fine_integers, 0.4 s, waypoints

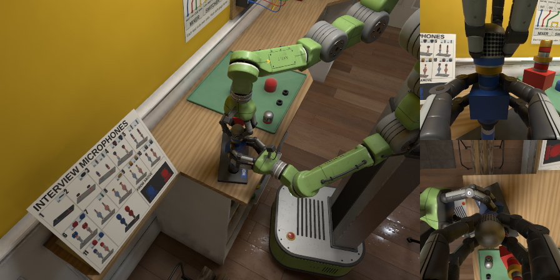R 472 169 225, -1 -1 -100, 95 -30 0, 21, tips 19 -18 146, 18 18 146, -18 15 145, -18 -16 146. L 470 169 158, 89 -46 0, -46 -89 -1, 22, tips 19 16 147, 18 -22 147, -18 -32 146, -18 30 146. Base. Camera 435 830 946, 12 -64 -76, -98 -20 0
47239,16884,22472,25350,18533,-139,2087,1902,-1844,14592,1842,1843,14559,-1842,1545,14542,-1842,-1553,14578,46986,16908,15770,19579,-4836,19547,2175,1857,1621,14724,1842,-2154,14664,-1842,-3191,14626,-1842,2991,14608,0,0,0

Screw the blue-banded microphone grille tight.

47236,17037,22596,25854,17781,-84,637,1805,30,13799,1942,-856,13260,-1742,-1054,13242,-1742,1148,13177,46984,16954,15898,19580,-4715,19576,689,1857,-679,13631,1842,780,13353,-1842,-49,13558,-1842,106,13572,10,10,1
